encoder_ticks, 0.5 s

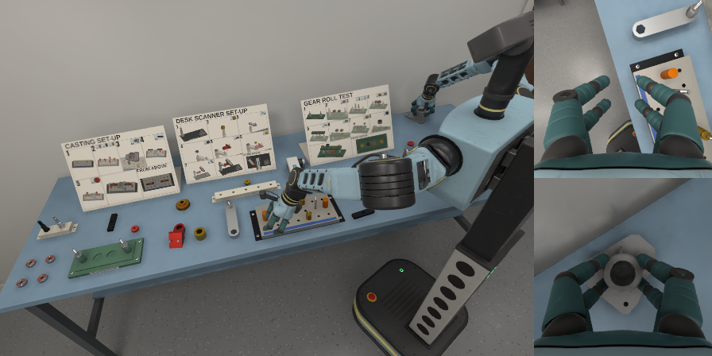R joints -61 121 17 78 -93 38 -13, 508 -576 884, 25 -34 -91, -81 -58 0, 33, tips 19 -25 131, 19 25 131, -19 25 131, -19 -26 131. L joints 27 125 -56 128 -112 43 -8, 343 539 982, 31 35 -88, 75 -67 0, 34, tips 19 25 131, 19 -25 131, -19 -25 131, -19 25 131. Torso joints 735. Base. Camera -182 855 1740, 63 -38 -67, -58 -81 -9
1354,3419,2246,2940,995,2486,1896,33,19,-25,131,19,25,131,-19,25,131,-19,-26,131,2351,3470,1411,3503,774,2538,1951,34,19,25,131,19,-25,131,-19,-25,131,-19,25,131,735,0,0,2048

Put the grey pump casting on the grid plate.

1624,3338,2115,3087,917,2572,1915,19,19,-12,127,19,4,124,-19,5,124,-19,-5,124,2352,3471,1408,3504,772,2536,1952,34,19,25,131,19,-25,131,-19,-25,131,-19,25,131,735,0,0,2048
